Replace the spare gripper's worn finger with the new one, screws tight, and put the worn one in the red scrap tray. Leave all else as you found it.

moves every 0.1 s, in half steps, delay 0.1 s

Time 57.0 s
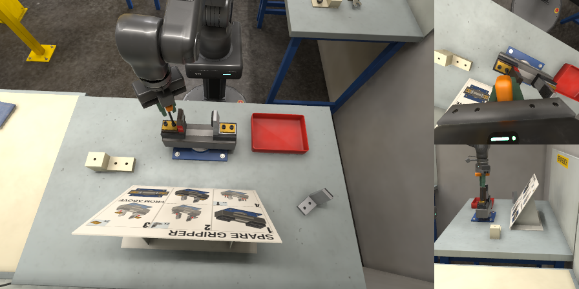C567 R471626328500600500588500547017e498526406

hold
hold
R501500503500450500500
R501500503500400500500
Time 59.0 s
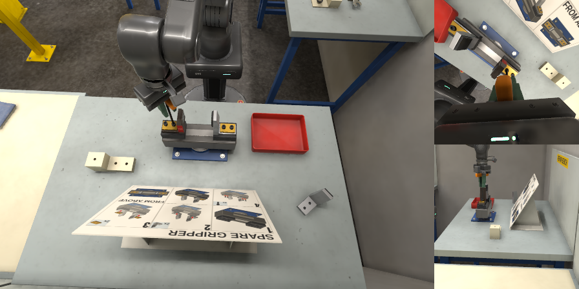C567 R471626328500600499434499425017e498525407

R498500504502384501500
R498500504502384501500
R498500504502384501500
R498500504502382501500
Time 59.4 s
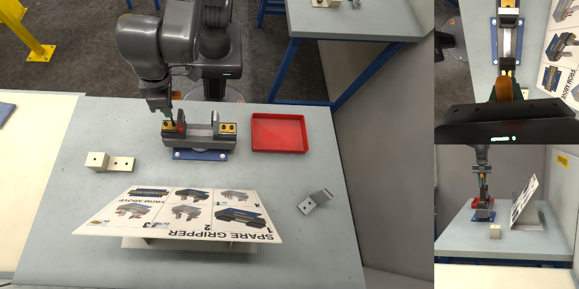C567 R471626328500600499517499402017e498525407

R498500504502382501500
R501498503500392500500
R501490503500434500500
R501484503500484500500
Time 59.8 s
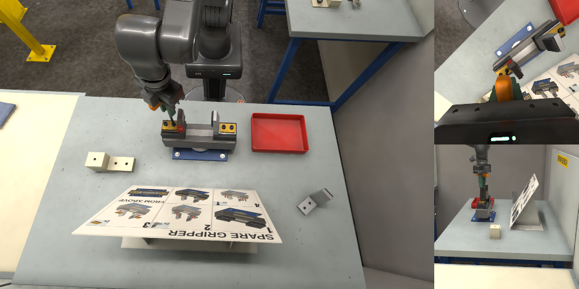C567 R471626328500600500586499450017e498525407

R501484503500546500500
R499492502500594500500
R499498502500614500500
R501498503500616500500
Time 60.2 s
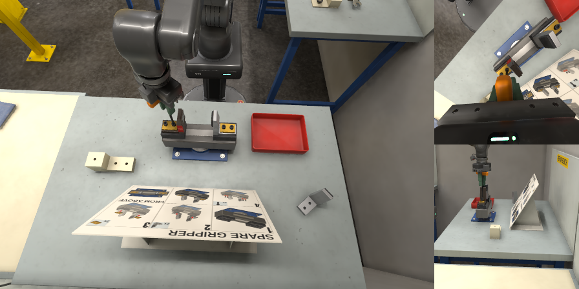C567 R471623328500600500570500429017e498525407

R504498502502616501500
R502498501502616501500
R502498501500616500500
R501498503500618500500
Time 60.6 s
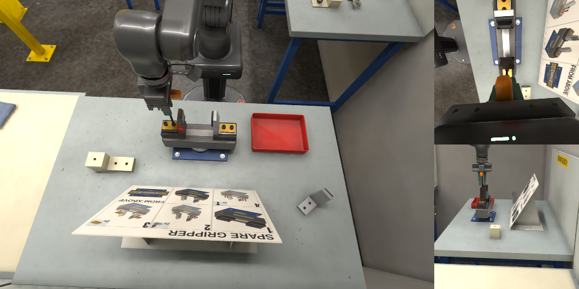C567 R471623328500600501489500401017e498525407

R501498503500618500500
R501498503500616500500
R501500503500616500500
R502500501500618500500
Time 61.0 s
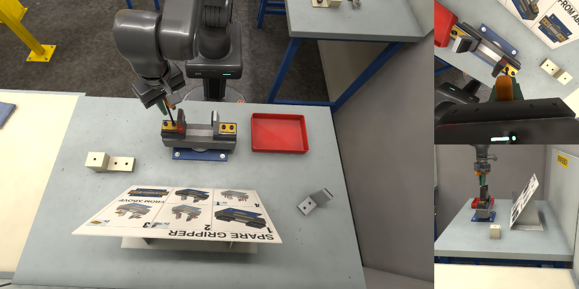C567 R471623328500600500415500447017e498525407

R502498501500618500500
R502498501500616500500
R499498502500616500500
R499498502500616500500
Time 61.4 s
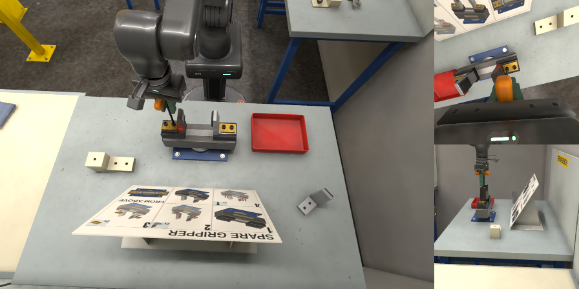C567 R471624328500600500406500533017e498525407

R499498502500618500500
R501498503500618500500
R499498502500616500500
R500498500500616500500
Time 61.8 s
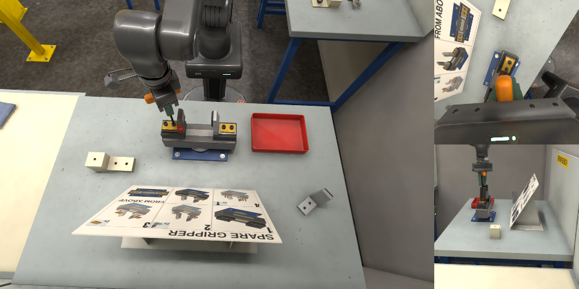C567 R471623328500600500467500594017e498525407

R500500500500618500500
R501500503499618502500
R499498502499616502500
R499498502500608500500
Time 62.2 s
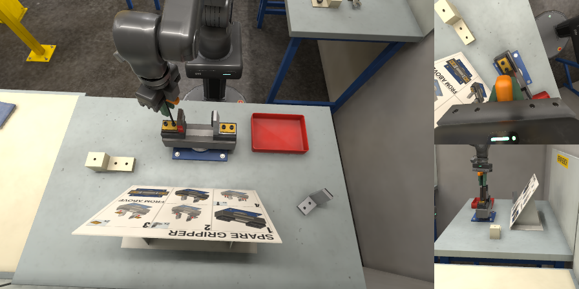C567 R471624328500600500553500585017e498525407

R499508502500568500500
R498514504
R501510503
R501502503500500500500
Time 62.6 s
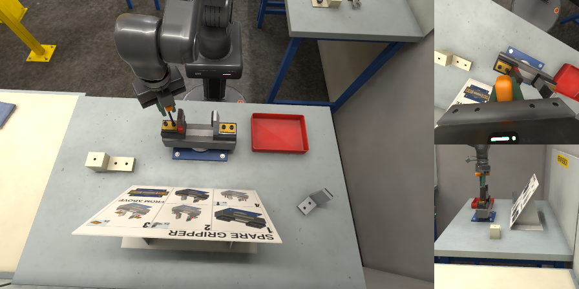C567 R470625328500600500588500547017e498525406

hold
R499500502
R499500502500492500500
R499500502500454500500
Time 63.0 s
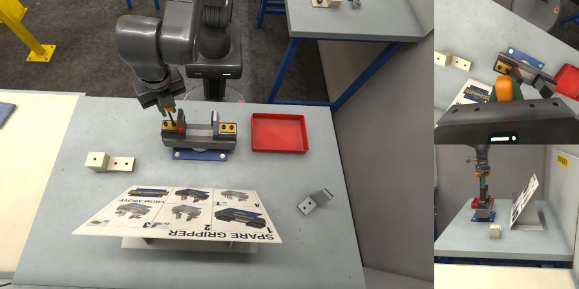C567 R470626328500600500588500548017e498526406

R501500503499412502500
R501500503499394502500
R501500503500392500500
R501500503500392500500
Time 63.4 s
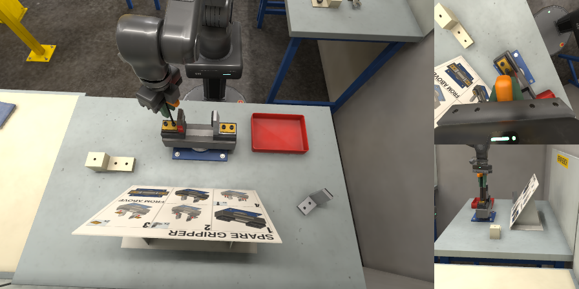C567 R471626328500600499541501591017e498525406

R503500503502390501500
R503500503502390501500
R503500503502390501500
R502500505501392498500
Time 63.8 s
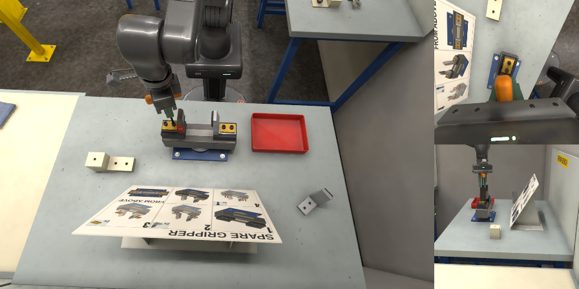C567 R471626328500600500460500592017e498525406

R500500504501392498500
R500500504502390501500
R500500504502390501500
R500500504502392501500
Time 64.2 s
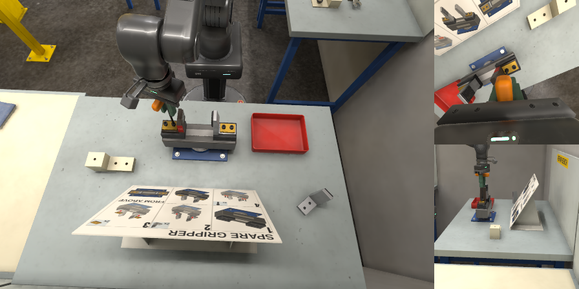C567 R471626328500600499405500531017e498525407

R500500504502392501500
R500500504502390501500
R500500504502390501500
R500500504502390501500
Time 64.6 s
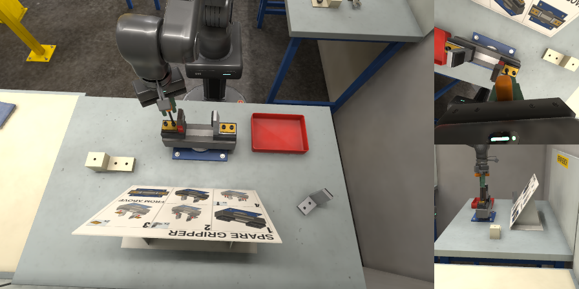C567 R471625328500600499413500450017e498525407

R499500506502390501500
R498500504502392501500
R498502504502392501500
R498500504502390501500
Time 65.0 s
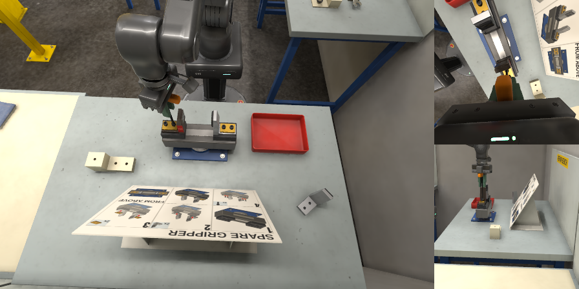C567 R471625328500600500478500402017e498525407

R498500504499390502500
R498500504499392502500
R499502502502392501500
R499502502502390501500
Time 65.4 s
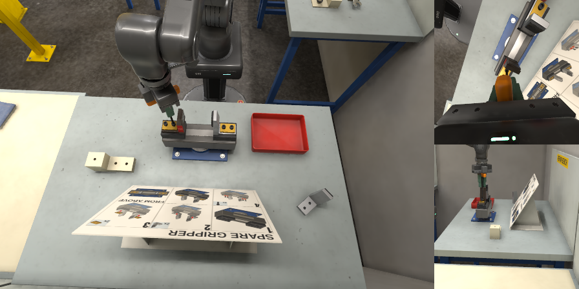C567 R471625328500600499558499419017e498525407

R499502502500398500500
R498502504500438500500
R498502504501478503500
hold
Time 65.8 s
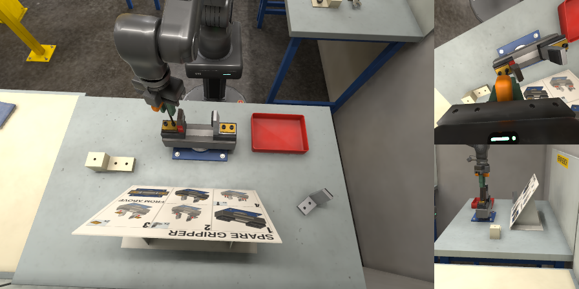C567 R471625328501600499594499465017e498525407

hold
R499494502
R499482502
R500468504500502500500
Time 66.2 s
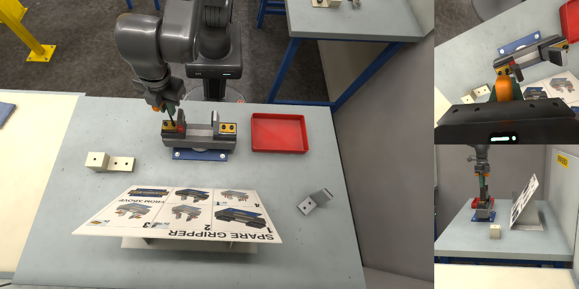C567 R471625328500600500594500466017e498525407

R498460504
R484468497500510500500
R467482490500520500500
R441502480500534500500
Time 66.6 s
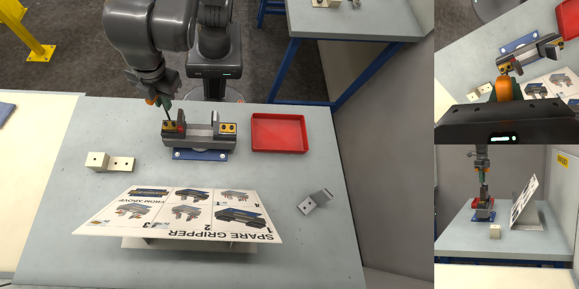C567 R468618328500600500592500461017e498525409

R416518472500546500500
R401528467500554500500
R395530466499558502500
R396530469499558502500
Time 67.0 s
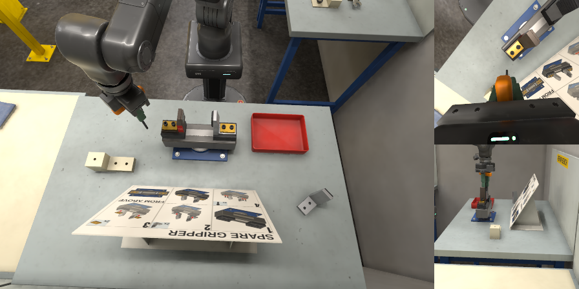C567 R449622321501600500572500430017e491529399

R398528468499558502500
R396532467499558502500
R396536467499558502500
R397534470499556502500
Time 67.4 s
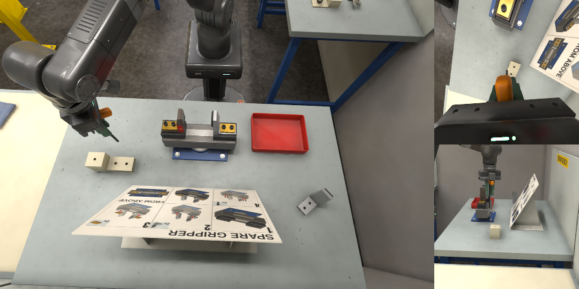C567 R426630314500600501535500406017e478538386

R405532473499552502500
R426534480497542501500
R451534487497528501500
R476522494499514502500
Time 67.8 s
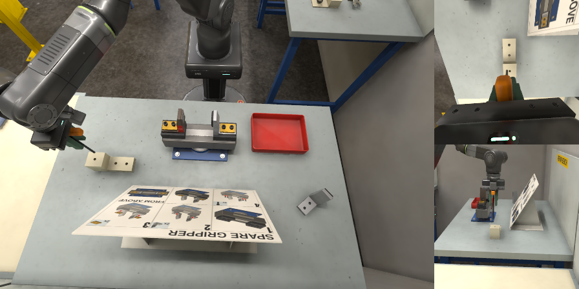C567 R407638308500600500499500400017e465551376

R496510498
hold
R504500502
R502498501
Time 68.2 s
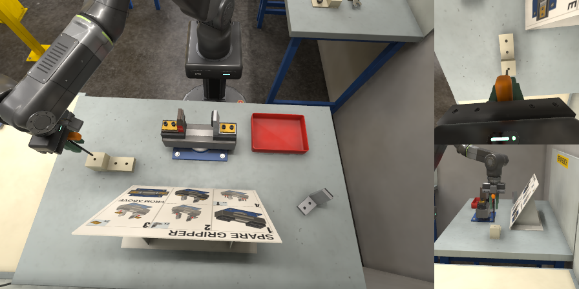C567 R405640307500600500496500400017e463553374

hold
R502498501
R501510498
R499520493
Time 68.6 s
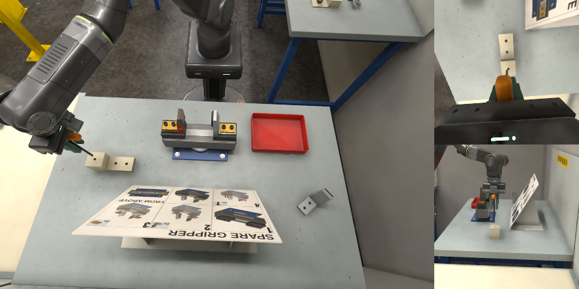C567 R405641307500600500496500400017e463554374

R501518494
R503512499
hold
hold
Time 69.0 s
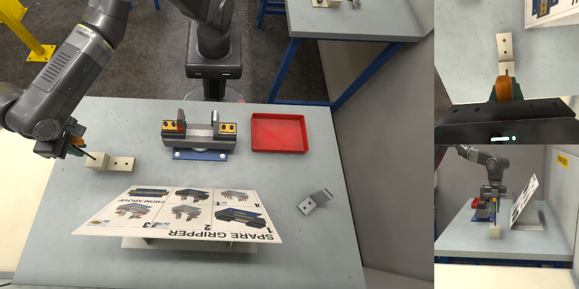C567 R404645306500600500496500400017e462556372

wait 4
R504496502
hold
hold
hold
R501508503
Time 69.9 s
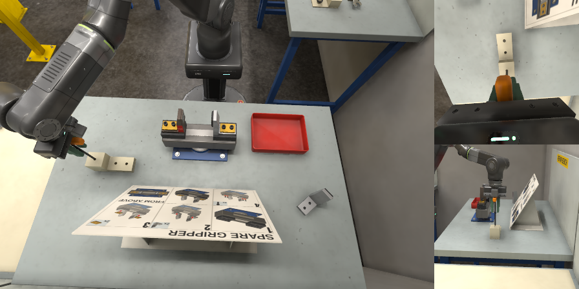C567 R405645306500600500496500400017e462556372

R501516503
R503512503
R503510503
hold
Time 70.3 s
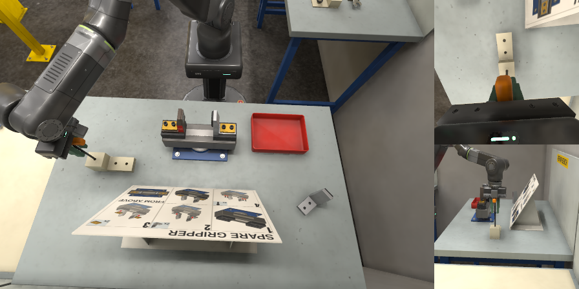C567 R405646306499600499496499400017e462556372

hold
R501502503
R501496503
R501502503
R503508503
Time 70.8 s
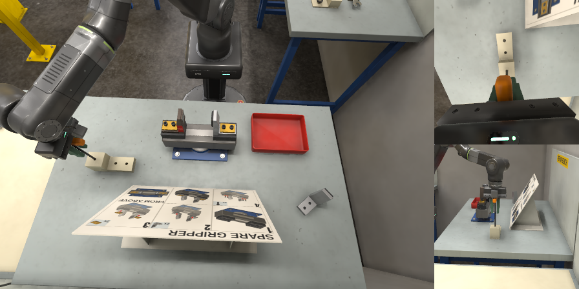C567 R404646306500600500496500400017e462556372

R503506503
R503500503
hold
R503498503
R503500503
R502516501
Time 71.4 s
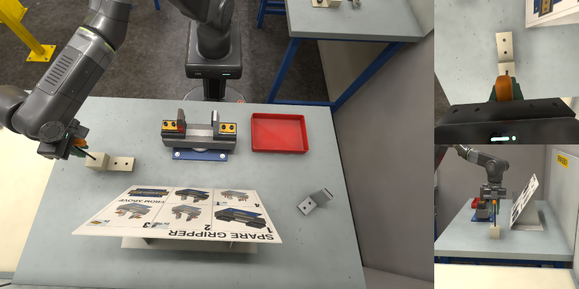C567 R404648306499600500496500400017e462556372

R502534501
R500546500501500498500
R500548500
R500534500
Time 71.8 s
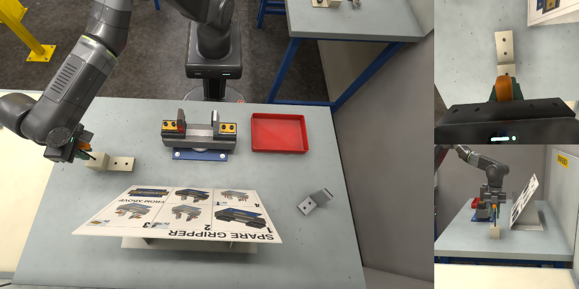C567 R404654306500600500496500400017e461559370

R502516501
R502504501
R502500501
hold
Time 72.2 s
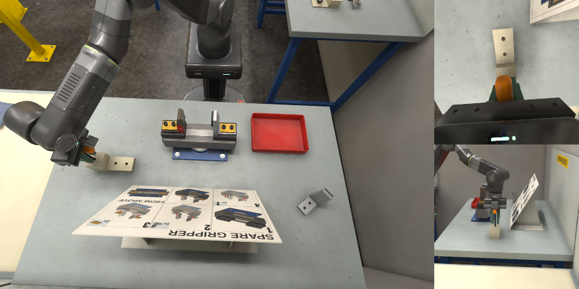C567 R404660306500600500496500400017e460561368

hold
R502500501499500502523
hold
hold
hold
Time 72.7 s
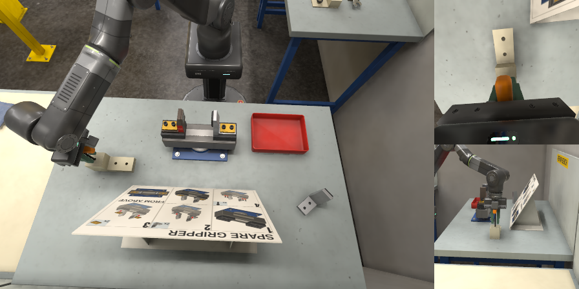C567 R404660306500600500496500400023e460561368

hold
hold
R503500503
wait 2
R503480503
R503456503
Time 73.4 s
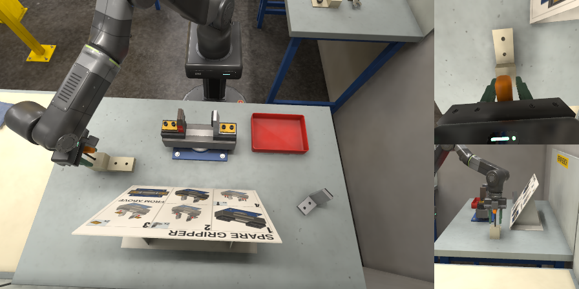C567 R404660306500600500496500400040e460561368

R503424503
R502404505
R502392505
R506396505500500500505
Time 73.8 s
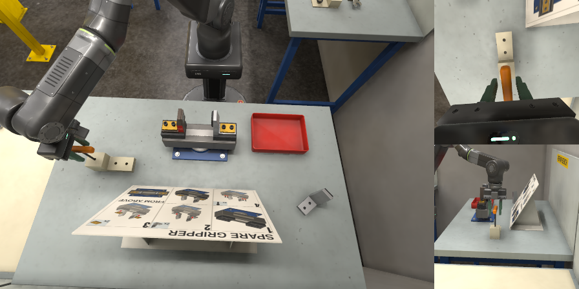C567 R404645306500600500496500400040e462556372

R525412509
R548432515
R575454523
R596470530501500498504
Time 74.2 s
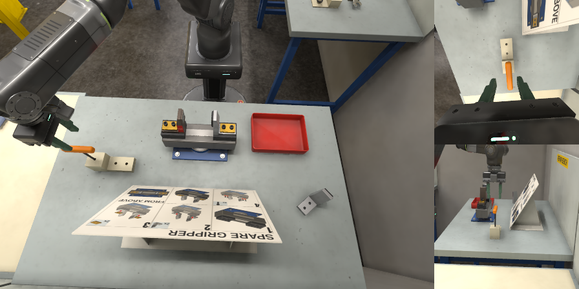C567 R409626308500600500496500400045e467548378

R607480535
R612484539500500500504
R614484540
R613484537500500500503
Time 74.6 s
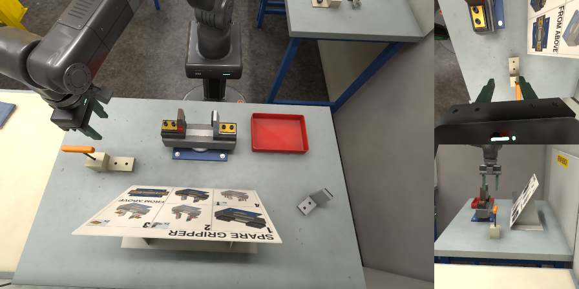C567 R432621314500600500496500400053e481536389

R612484534
R612484533501500498504
R608488533
R601498534
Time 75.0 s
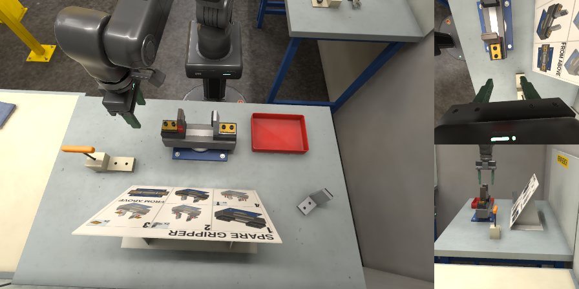C567 R457618322500600500496500400060e493528401

R583518530
R560542522
R536570514
R516586507500500500505
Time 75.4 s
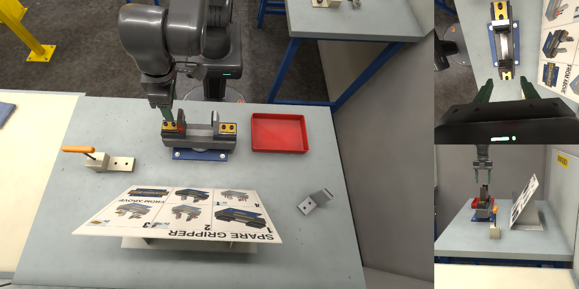C567 R475622328500600500496500400060e500525408

R505578502
R502560501
R501536503500500500497
R499516502500500500460
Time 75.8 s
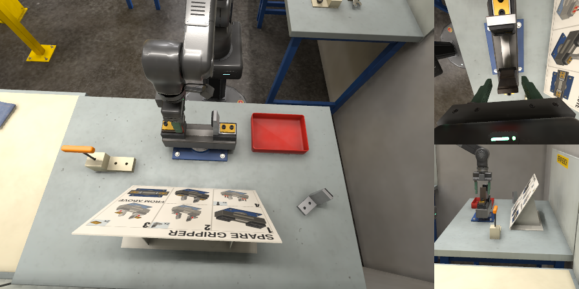C567 R477639328500600500496500400065e500527401

R499506502498500499460
R499500502498500499460
hold
R501498503500500500460
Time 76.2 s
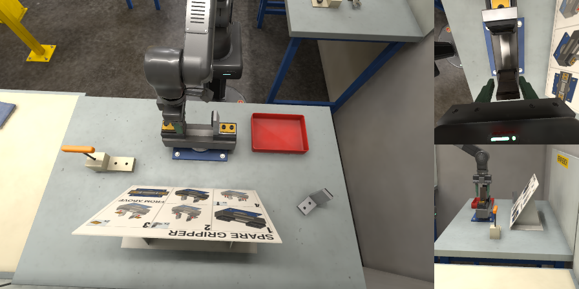C567 R477641328500600500496500400044e499528400

R501500507502500501490
R501500507502500501490
R501500507503500499490
hold
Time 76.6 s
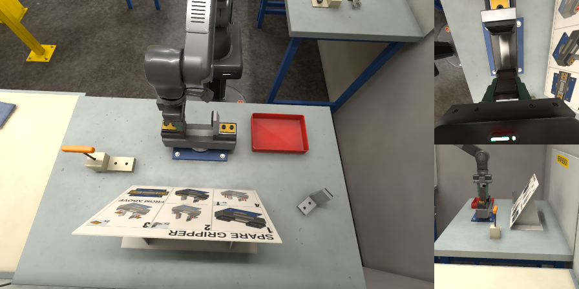C567 R477641328500600499496499400036e500528400

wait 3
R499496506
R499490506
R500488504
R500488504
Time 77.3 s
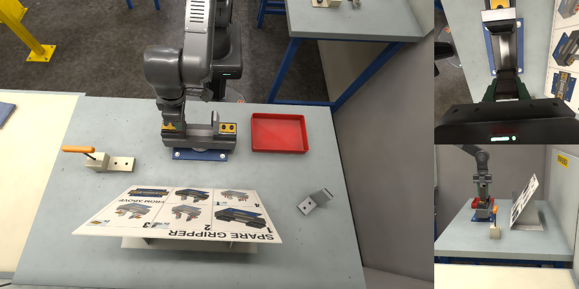C567 R477641328500600499496499400036e499528400

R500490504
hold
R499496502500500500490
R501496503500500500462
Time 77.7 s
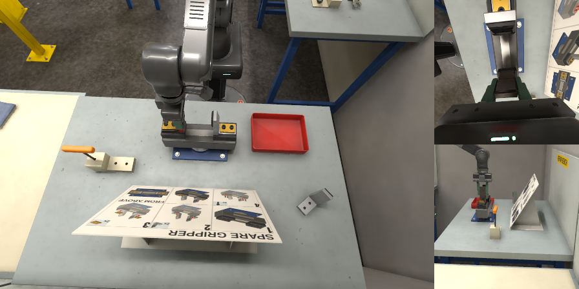C567 R477639328500600500496500400038e499528401

R501496503
R500494504
R500492504
R500488504
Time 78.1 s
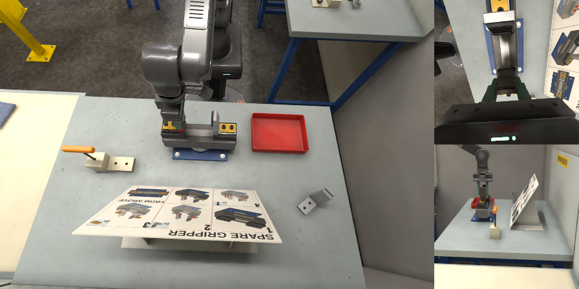C567 R477639328500600500496500400036e499527401

R500486504
R500484504
R501488503
hold
